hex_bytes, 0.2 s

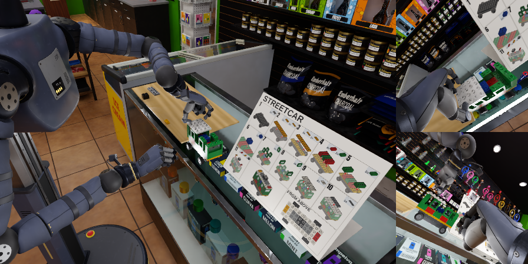R -77 601 697, 77 50 39, 44 -87 23, 0, tips 21 44 80, 18 47 124, 6 43 74, -10 40 66, -22 39 60. L -1 556 857, 1 100 -2, -89 0 -45, 32, tips 16 -14 110, 16 -80 111, 6 -43 71, -10 -40 63, -21 -39 56. Base. Camera 674, 0 58 82, 100 0 0

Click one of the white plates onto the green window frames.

800800800800800800FFF800800800800800800800800800800800800800800800800800800800800800A707F480B7FF8008008008008028138008008007FD80080D800800800
